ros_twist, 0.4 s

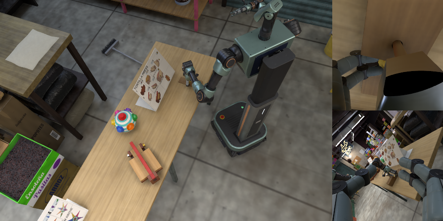R 589 -173 305, 1 100 0, 67 -1 -74, 35, tips 0 -27 145, 12 26 147, -12 25 147. L 353 373 7, 0 0 -100, -79 61 0, 21, tips 0 22 130, 12 -19 130, -12 -13 131. Base. Camera -743 879 1845, 45 -11 -88, -42 -90 -11

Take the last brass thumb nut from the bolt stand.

right_twist: {linear: {x: -0.076, y: 0.129, z: -0.113}, angular: {x: 0.00, y: 0.57, z: 0.01}}
right_gripper: {position: 0.040}
right_thumb: {thumb_x: 0.000, thumb_y: -0.009, thumb_z: 0.000}
right_index: {index_x: 0.000, index_y: 0.005, index_z: 0.000}
right_middle: {middle_x: 0.000, middle_y: 0.007, middle_z: 0.001}
left_twist: {linear: {x: 0.001, y: -0.001, z: 0.034}, angular: {x: 0.00, y: 0.00, z: 0.00}}
left_gripper: {position: 0.006}
left_thumb: {thumb_x: 0.000, thumb_y: 0.000, thumb_z: 0.000}
left_index: {index_x: 0.000, index_y: 0.003, index_z: -0.001}
left_middle: {middle_x: 0.000, middle_y: 0.003, middle_z: 0.000}
cmd_vel: {linear: {x: 0.000, y: 0.000}, angular: {z: 0.000}}
